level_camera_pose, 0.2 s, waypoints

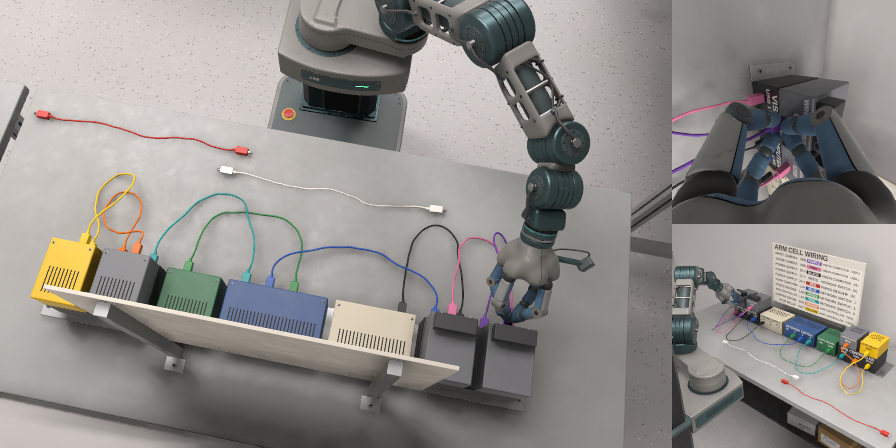R 342 1125 221, -14 72 -68, -80 -49 -34, 9, tips 0 -19 155, 8 0 151, 0 9 151, -20 0 156. Base. Camera 1248, 1 94 34, 100 -1 0
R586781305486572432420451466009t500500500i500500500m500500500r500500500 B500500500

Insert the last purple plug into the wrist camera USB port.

R585781304486572432419451466000t500522488i480500485m500478484r535500476
